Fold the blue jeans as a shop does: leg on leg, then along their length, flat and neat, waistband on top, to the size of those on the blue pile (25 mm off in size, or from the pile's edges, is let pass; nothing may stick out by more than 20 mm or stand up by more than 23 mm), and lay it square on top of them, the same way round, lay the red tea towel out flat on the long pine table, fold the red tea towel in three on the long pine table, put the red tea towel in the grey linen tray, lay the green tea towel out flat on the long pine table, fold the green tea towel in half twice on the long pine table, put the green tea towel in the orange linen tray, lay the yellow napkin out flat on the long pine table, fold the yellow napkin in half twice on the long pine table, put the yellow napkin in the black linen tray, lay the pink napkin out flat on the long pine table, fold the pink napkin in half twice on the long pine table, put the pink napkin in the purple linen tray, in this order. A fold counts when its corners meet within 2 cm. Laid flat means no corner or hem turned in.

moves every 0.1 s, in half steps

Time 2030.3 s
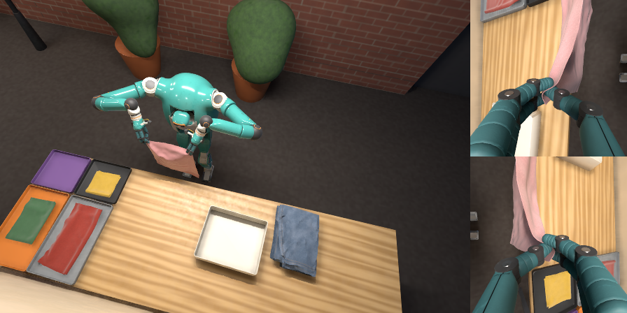C561 R387834458523583449480453414000t500497645i512500646m488506647e312817515 L454834442456583465521547586000t500504645i512499646m488495647e549813465

hold
hold
hold
hold
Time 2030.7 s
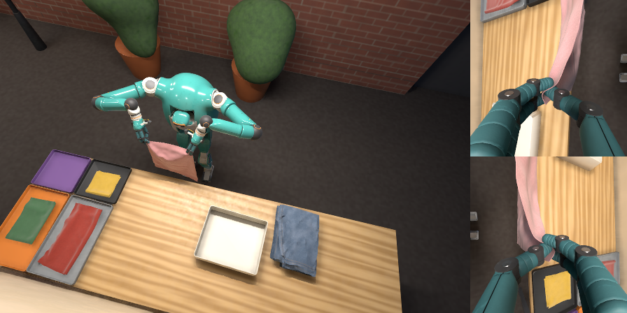C561 R387834458523583449480453414000t500497645i512500646m488506647e312817515 L454835442456583465521547586000t500504645i512499646m488495647e549813465

hold
hold
hold
hold
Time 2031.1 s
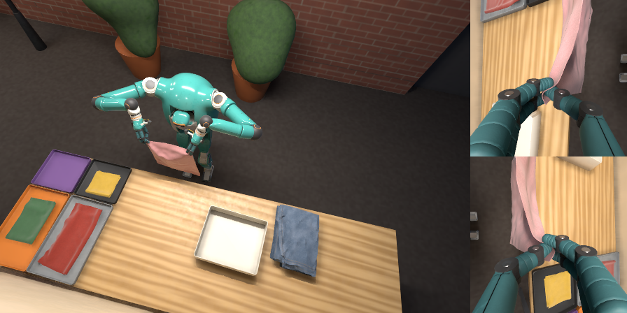C561 R387834458523583449480453414000t500497645i512500646m488506647e312817515 L454835442456583465521547586000t500504645i512499646m488495647e549813465

hold
hold
hold
hold
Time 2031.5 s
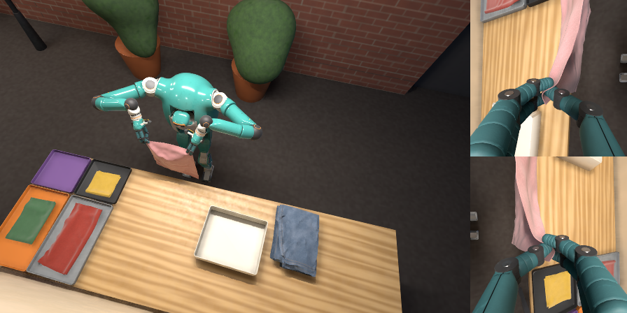C561 R387834458523583449480453414000t500497645i512500646m488506647e312817515 L454835442456583465521547586000t500504645i512499646m488495647e549813465

hold
hold
hold
hold
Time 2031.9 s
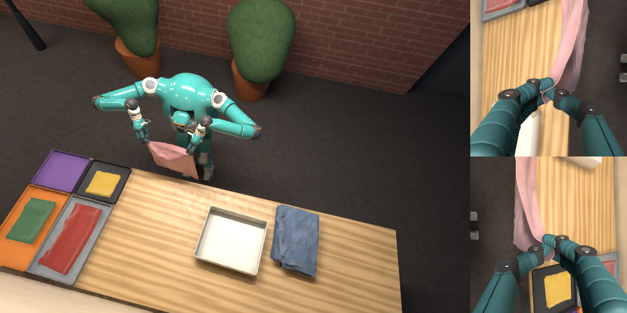C561 R387834458523583449480453414000t500497645i512500646m488506647e312817515 L454835442456583465521547586000t500504645i512499646m488495647e549813465

hold
hold
hold
hold
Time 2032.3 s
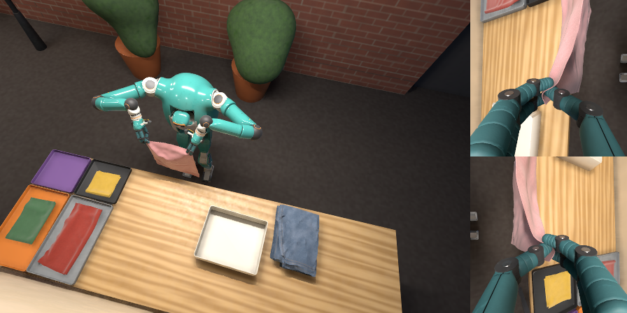C561 R387834458523583449480453414000t500497645i512500646m488506647e312817515 L454835442456583465521547586000t500504645i512499646m488495647e549813465

hold
hold
hold
hold
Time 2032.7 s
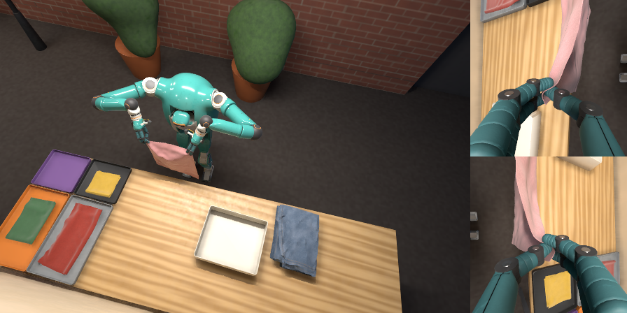C561 R387834458523583449480453414000t500497645i512500646m488506647e312817515 L454835442456583465521547586000t500504645i512499646m488495647e549813466

hold
hold
hold
hold
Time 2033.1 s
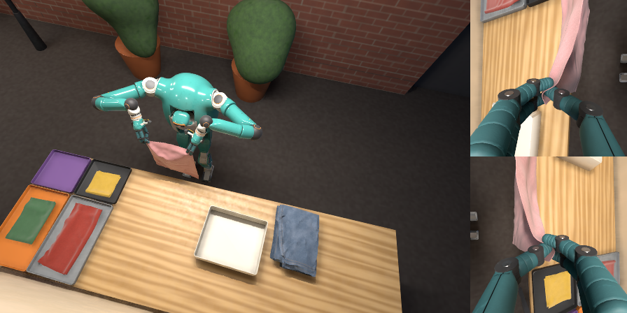C561 R387834458523583449480453414000t500497645i512500646m488506647e312817515 L454835442456583465521547586000t500504645i512499646m488495647e549813466

hold
hold
hold
hold
R500506500 L502504501
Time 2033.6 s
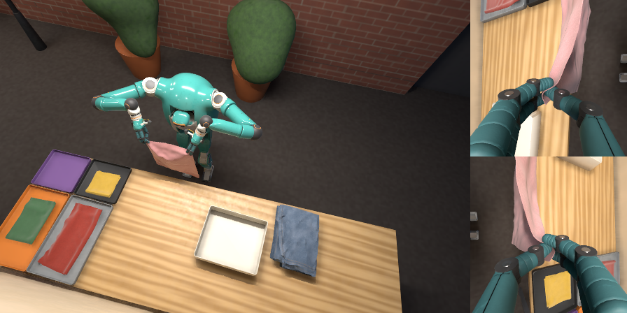C561 R387834458523583449480453414000t500497645i512500646m488506647e312817515 L454835442456583465521547586000t500504645i512499646m488495647e549813465

R498514500 L503512505
R497524503502500500500 L506522509502500500500
R497528503 L507528511
R499532502 L506532507
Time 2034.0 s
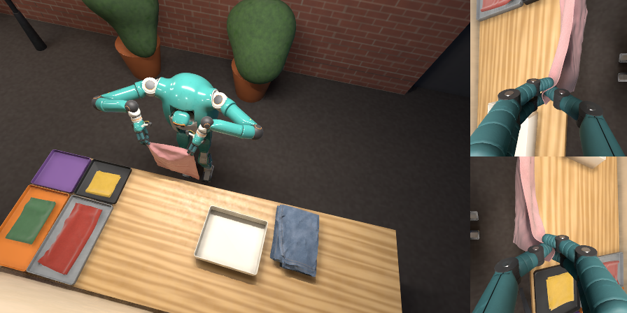C561 R387840459523583450480454414000t500497645i512500646m488506647e311820516 L455840444457583466521546586000t500504645i512499646m488495647e551815467

R500534500 L503534503
R500534498 L502534500
R498532499498500500500 L500534500
R498528499 L500528500498500500500
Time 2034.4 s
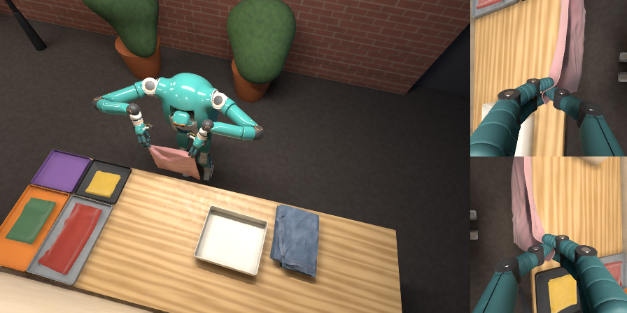C561 R387847458523583450480453414000t500497645i512500646m488506647e310824518 L455847444457583466521546586000t500504645i512499646m488495647e552818468

R500520500 L500518498
R500510500 L501508498
hold
hold
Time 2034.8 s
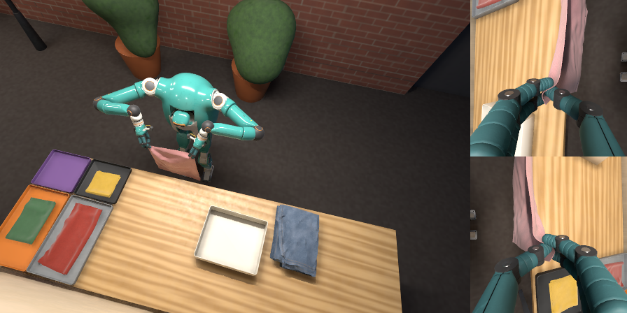C561 R387849458523583449480453414000t500497645i512500646m488506647e310825519 L455849444456583465521547586000t500504645i512499646m488495647e553820469

hold
hold
hold
hold
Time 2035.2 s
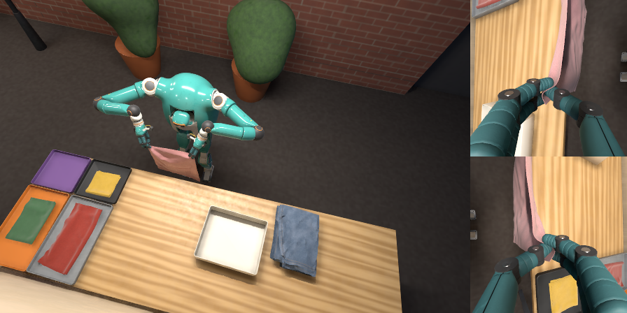C561 R386849458523583449480453414000t500497645i512500646m488506647e310825519 L455849444456583465521547586000t500504645i512499646m488495647e553820469

hold
hold
hold
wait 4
R499500494 L499500494
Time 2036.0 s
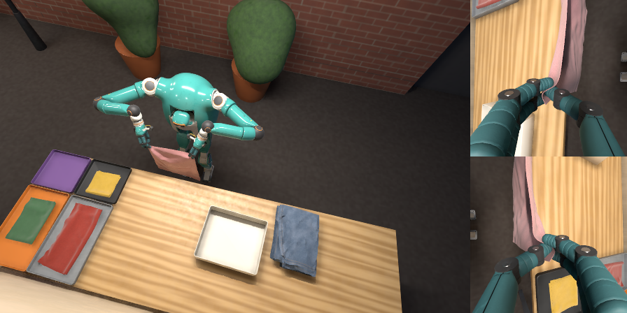C561 R386849458523583449480453414000t500497645i512500646m488506647e310825519 L455849444456583465521547586000t500504645i512499646m488495647e553820469

R497500488498500500500 L497500486
R497502480 L494504477498500500500
R496506474498500500500 L495506468496500501500
R492508467496500501500 L493508463496500501500
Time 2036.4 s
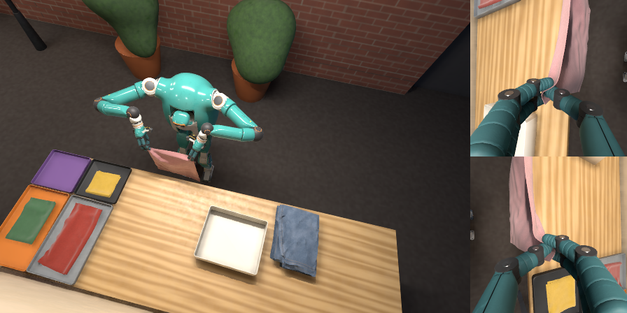C561 R386849454523583449480452414000t500497645i512500646m488506647e310826518 L454849439456582464520548585000t500504645i512499646m488495647e552821468

R489508462494500501500 L490508459496500501500
R488510460 L488508458496498501500
R490512459496500501500 L488506458494500501500
R491512461496500501500 L487508456494500501500
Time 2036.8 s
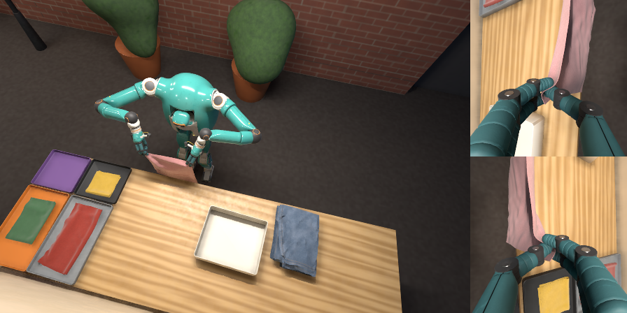C561 R384851446523581446481450416000t500497645i512500646m488506647e312829516 L452851430456581461520551584000t500504645i512499646m488495647e549824465

R491510463494502501500 L489512455496500501500
R491512461 L490514457496500501500
R490512459496500501500 L490516459494500501500
R490514459494500501500 L490514459
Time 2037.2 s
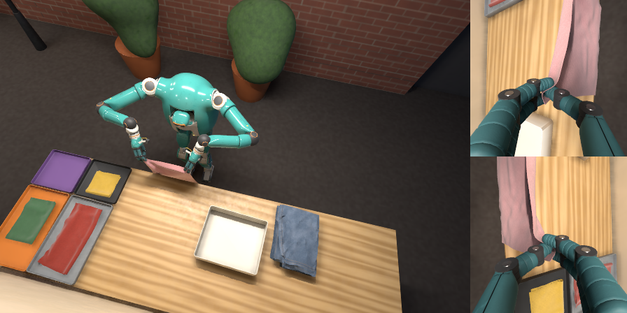C561 R381854437522580444481447417000t500497645i512500646m488506647e313831514 L450854420455579459520554582000t500504645i512499646m488495647e546827463

R490514459494500501500 L490512459496498501500
R488518458494500501500 L488512460494500501500
R490520457 L491514461494500501500
R490520459496500501500 L491520461494500501500
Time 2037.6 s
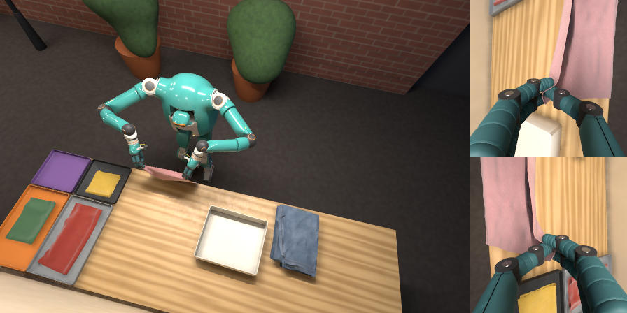C561 R379858428521578441481444419000t500497645i512499646m488506647e315834511 L447857411455578457519556580000t500504645i512499646m488495647e542830461

R488518460494500501500 L491524461494500501500
R489520462494500501500 L491522463496500501500
R493520461494500501500 L491518463494500501500
R492518459494500501500 L491518461
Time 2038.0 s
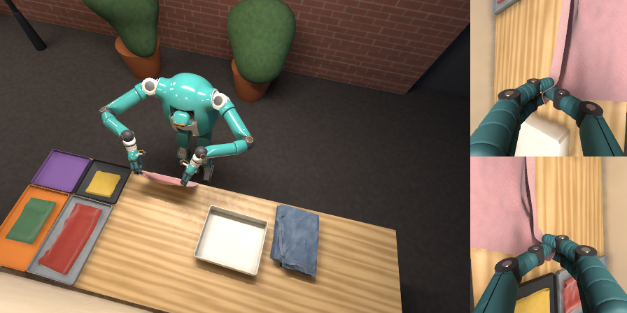C561 R377862419520576438482441421000t500497645i512499646m488506647e317837509 L445861403454576454519559578000t500504645i512499646m488495647e539833459

R490520459494500501500 L493522461496500501500
R488520460 L493522461494500501500
R490522459496502501500 L491522461494500501500
R491520461494502499500 L491520461494500501500
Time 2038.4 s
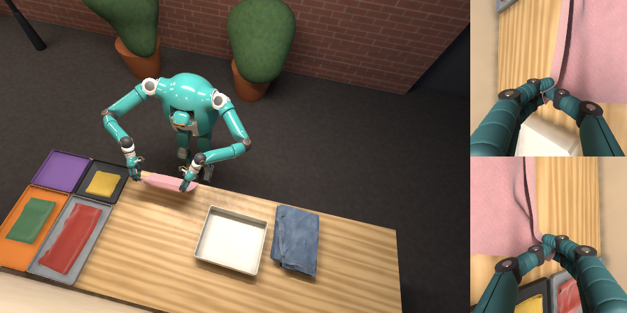C561 R375866410520574436482438423000t500497645i512499646m488506647e320839506 L444866394453574451519562576000t500504645i512499646m488495647e536836458

R491520463494500501500 L489520462
R489518462496500501500 L491520461496498501500
R491518461496500501500 L489520462494500501500
R491520461496500501500 L491520461494500501500
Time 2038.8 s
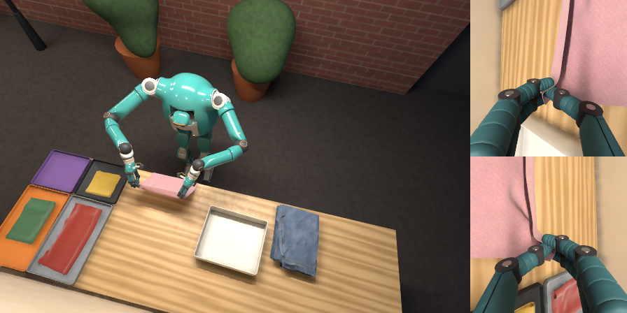C561 R373871401519572434483436425000t500497645i512499646m488506647e323841503 L441871386453572449518564574000t500503645i512499646m488495647e531839456

R491520461494500501500 L491518461
R492518465 L492516467496500501500
R493516473496500501500 L493516473496500501500
R495512481 L495512479
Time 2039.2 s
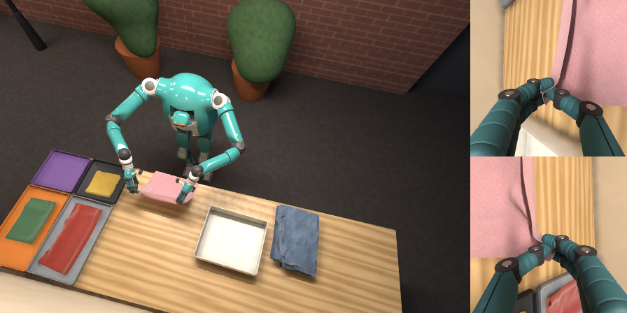C561 R371875394519570432483434427000t500497645i512499646m488506647e327843500 L440874378452570447518566573000t500503645i512499646m488495647e526841455

R497508486 L496508484
R498504492 L498502492498500500500
hold
hold
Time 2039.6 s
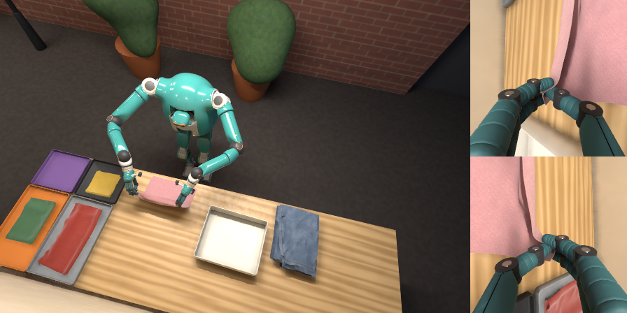C561 R371876392519570431483433427000t500497645i512499646m488506647e328843499 L439875376452570447518567572000t500503645i512499646m488495647e525841454

hold
hold
hold
hold
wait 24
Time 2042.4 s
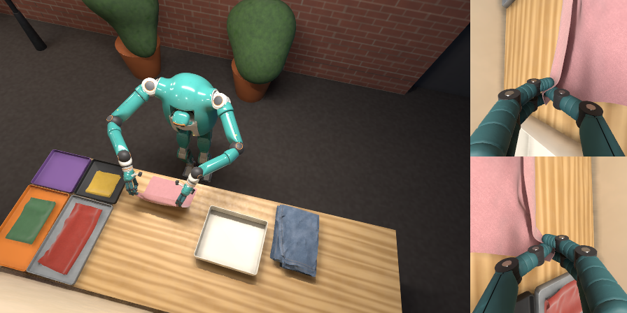C561 R371876392519570431483433427000t500497645i512499646m488506647e328843499 L439875376452570447518567572000t500503645i512499646m488495647e525841454

R503500503 L501502504
R506502509 L504504507
R508504517 L509504510
R509504522 L511502514
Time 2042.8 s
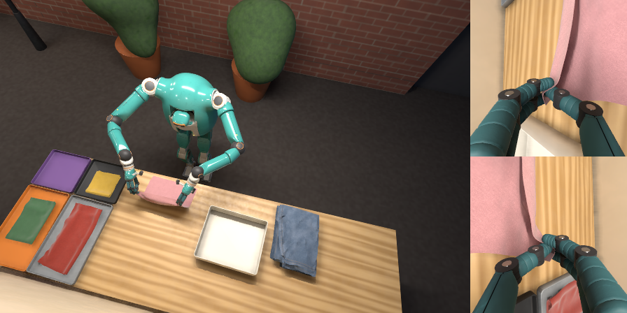C561 R372876394519570431483433427000t500497645i512499646m488506647e327844500 L440876378452570447517567572000t500503645i512499646m488495647e526842455

R513506530 L513504520502502500500
R514508534502500500500e490514517 L511506522
R514510534 L511510522
R513510530 L511512522502502500500
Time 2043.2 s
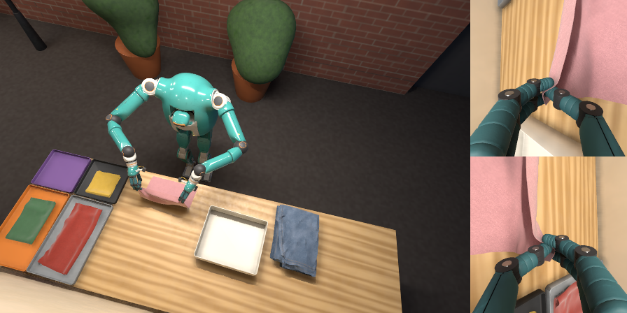C561 R375878401519570432483434427000t500497645i512499646m488506647e325846504 L443878383452571448518566573000t500503645i512499646m488495647e531842457

R513514530502500500500 L509512522
R513516530 L509514522
R511516528502500500500 L509516522
R511518528 L509518520502502500500
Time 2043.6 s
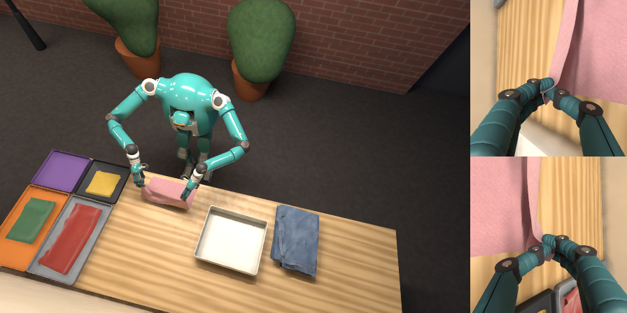C561 R378881408519571432483435426000t500497645i512499646m488506647e323848507 L445881388452571449519566573000t500503645i512499646m488495647e534843459

R509518529 L509520520
R509522531502500500500 L509522522
R509524529 L509524522
R510526526 L508526523502502500500
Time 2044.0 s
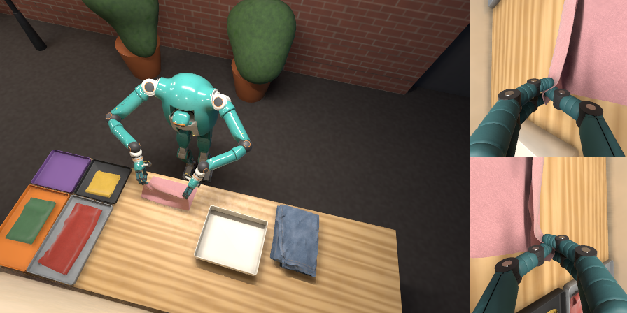C561 R380886414519572433483435426000t500497645i512499646m488506647e321851510 L447886392452572450520565573000t500503645i512499646m488495647e538845462

R508524525 L507526521
R508524523502500500500 L509524520
R510524524 L511524520502502500500
R512524526504500499500 L511526520
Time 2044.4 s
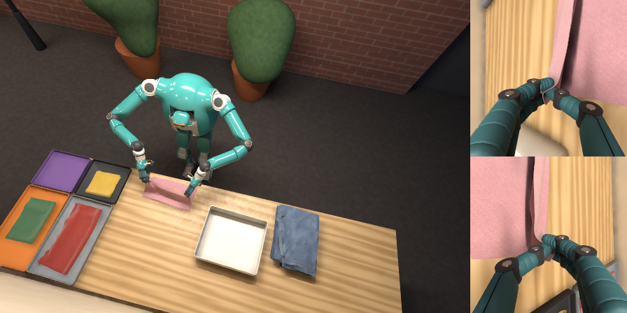C561 R382891419519572434483436425000t500497645i512499646m488506647e321854513 L449891397451572451521564574000t500503645i512499646m488495647e541847464

R510524526 L509526520502502500500
R508524525 L509526522e512518516
R508526523502500500500 L509526522502500500500
R509528520 L511528520504500499500
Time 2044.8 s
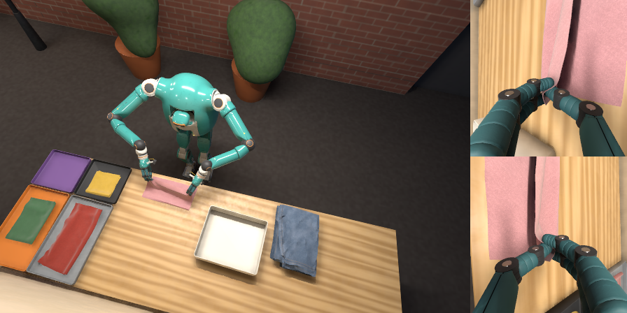C561 R384897425520573435482437424000t500497645i512499646m488506647e320857516 L451897402451573453522563575000t500503645i512499646m488495647e543851467

R509530522502500500500 L510526518504502499500
R509530522502500500500 L507526519
R509530520 L507528519500502500500
R508532517 L507532519500502500500
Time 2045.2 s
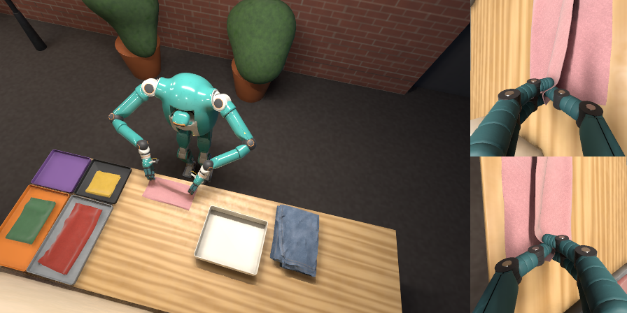C561 R386904429520574436482438423000t500497645i512499646m488506647e321861519 L452903406451574454523562575000t500503645i512499646m488495647e545853470

R506534517 L506532515500502500500
R506534517 L505534513
R506528515 L507530511
R505524511 L505526511
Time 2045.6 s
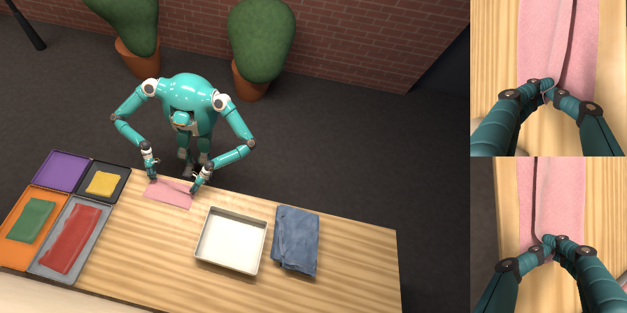C561 R387910433520574436482438423000t500497645i512499646m488506647e321865522 L454910409451574455523562575000t500503645i512499646m488495647e546856472

R504518507 L504518507
R501512504 L501512506
R500506502 L501506504
hold
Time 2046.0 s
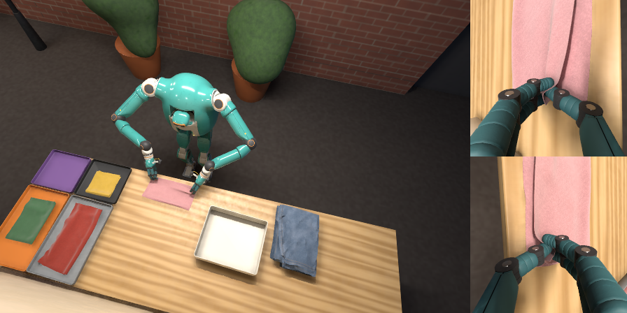C561 R387913433520574436482438423000t500497645i512499646m488506647e322866523 L454912410451574455523561575000t500503645i512499646m488495647e547857473

hold
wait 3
R501500504 L499500502
R502500508 L499500506
R500500510 L500502508
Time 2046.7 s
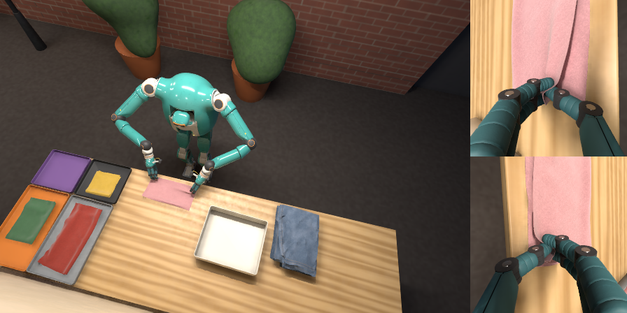C561 R388913434520574436482438423000t500497645i512499646m488506647e322866523 L454912411451574455523561575000t500503645i512499646m488495647e547857474

R500502510e500508510 L501502506
L501500504
hold
hold
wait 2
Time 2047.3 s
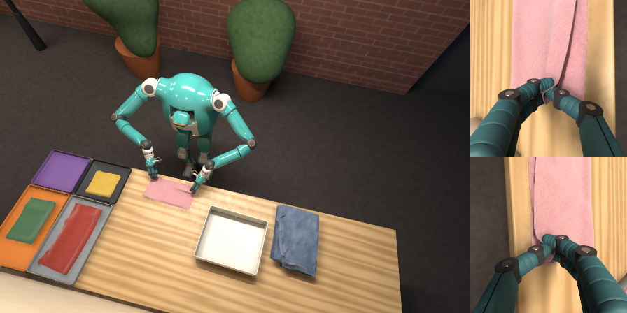C561 R387913435520574436482438423000t500497645i512499646m488506647e322867525 L454912411451574455523562575000t500503645i512499646m488495647e547857474

hold
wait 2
R500492492t500523485i500483490m500480489 L498494492t500478486i500517491m500519490
R499486486t500509493i500497496m500493494 L497488486t500492493i500503496m500506495
R496486484t500487499i500513500m500511498 L494488485t500513499i500487500m500488499
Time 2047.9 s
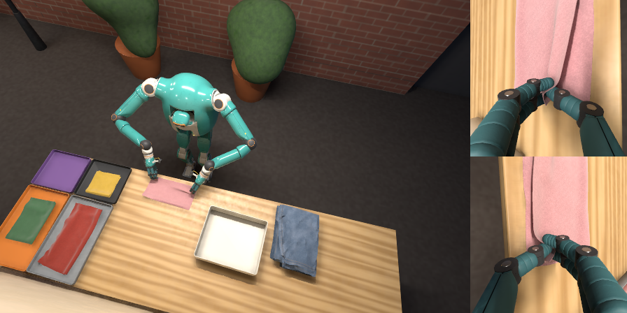C561 R387911434520574436482438423000t500497644i512500646m488507647e322867523 L454910409451574455523562575000t500504644i512499645m488495646e547857473

R495492489t500482500i500527501m500519499 L495494489t500519501i500481501m500481500
R498496499t500475502i500527501m500520500 Lt500525502i500475502m500478501
R502500508t500483501i500518500m500514501 L501502504t500517501m500486501
R504502516t500492501i500506500m500505501 L503502514t500507500i500491500m500494500
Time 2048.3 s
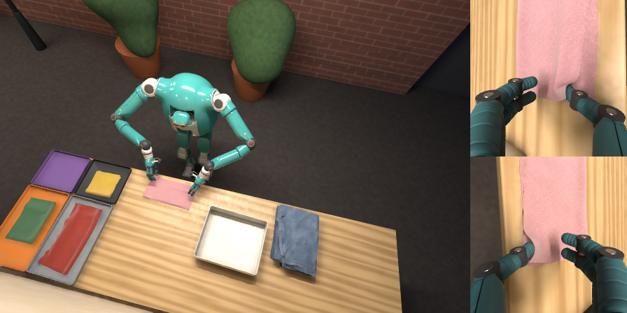C561 R387910434520574436482438423036t500473645i512526646m488526646e322866523 L453910409450574455523562575036t500528645i512475647m488474647e546856472

R505500519 L507500521
R506500523 L508498525
R507500527t500501500 L507498527
R507496527 L505494528
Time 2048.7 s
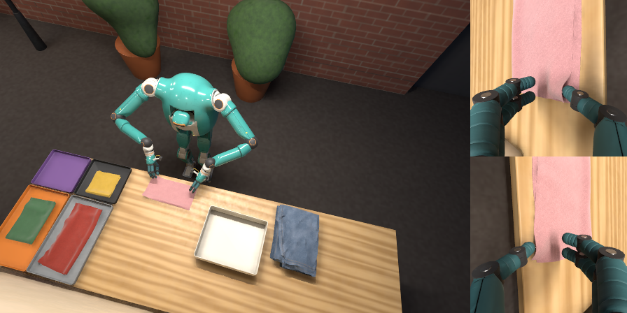C561 R388910439520574436482438423036t500473646i512526647m488526647e321867526 L455910415451574455523562575037t500528645i512474646m488474646e549856475

R507488529 L505492530
R507486529 L507488529
R507488527 L507488527
R504492516 L504492516
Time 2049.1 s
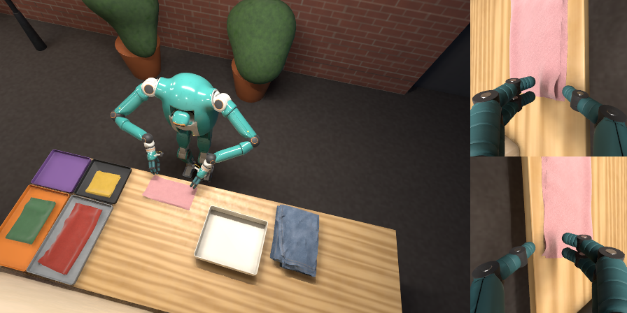C561 R390907445520574436482438424036t500473646i512526647m488526647e319867528 L456907421451574455523562575037t500528645i512474646m488474646e552856478

L501498504
R500500500
hold
R500498498t500496500i500503500m500504500 Lt500504500i500495500m500495500
R498494492502498500500t500488500i500512500m500512500 L500494498500498500500t500513500i500487500m500487500
R498490482502496500500t500482500i500518500m500518500 L496488493500496500500t500517500i500482500m500482500
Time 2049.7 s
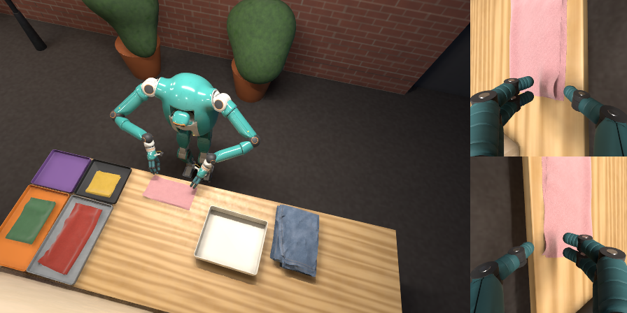C561 R390907445520574436483439423043t500469646i512529647m488530647e319866528 L456907421451574454523562575045t500532645i512470646m488470647e553855478

R495482472502494500500 L493482487502492500500i500486500m500486500
R494478466502492500500 L491478481502488500500
R494480456502488500500 L486480477502486500500
R494486450504486499500 L481486472502484500500
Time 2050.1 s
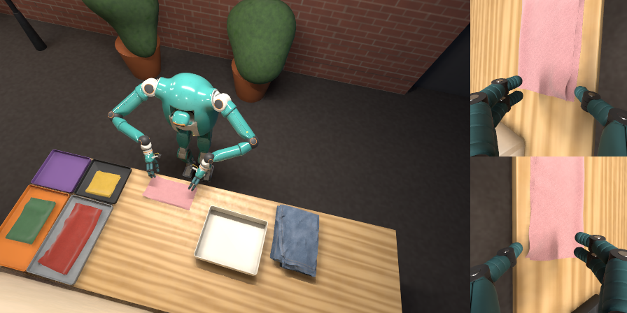C561 R389903437524575439487440421072t500455646i512544647m488544647e318861523 L454903417455575452517561578071t500545645i512456647m488456647e549856475

R492492442504486499500 L482492469502484500500
R495498437504486499500 L484498469502484500500
R499500436504486499500 L480500470502484500500
R501502436504484499500 L477498471502484500500
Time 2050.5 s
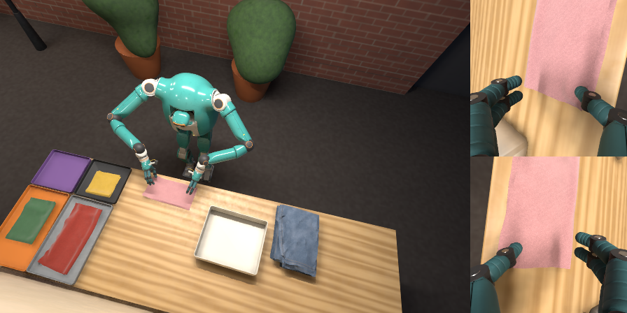C561 R388902424531577444496442418072t500455646i512544647m488544647e321855513 L450902410461576448507559580072t500545645i512456646m488456647e542859470

R499502436504484499500 L477500473502486500500
R497500437504486499500e531492456 L479502472502486500500
R496500441502488501500 L479504474502486500500
R496506448502490501500 L478506476502488500500
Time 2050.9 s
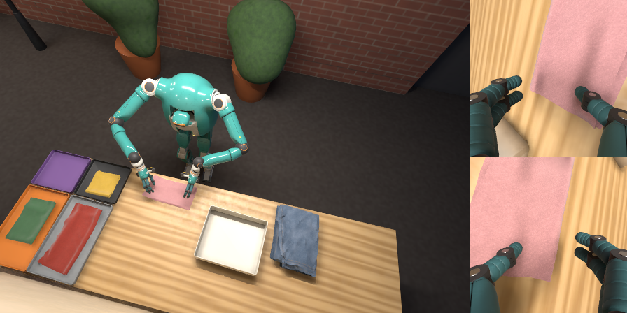C561 R388903411537578450505445417072t500455646i512544647m488544647e328853504 L446902404467577445499558582072t500545645i512456646m488456647e533861466

R496516458502494500500 L481516482
R495528470 L484526485
R495528481 L489526490
R497520486 L493518496
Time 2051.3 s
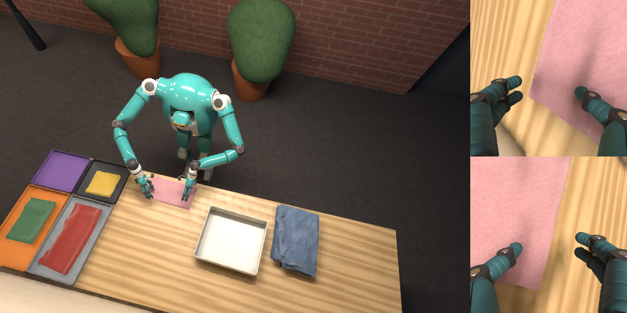C561 R387907404539579452507446416072t500455646i512544647m488544647e333854499 L442907400468577445497557582072t500545645i512456646m488456647e528863465

R498510492 L498510499
hold
hold
hold
R500502500
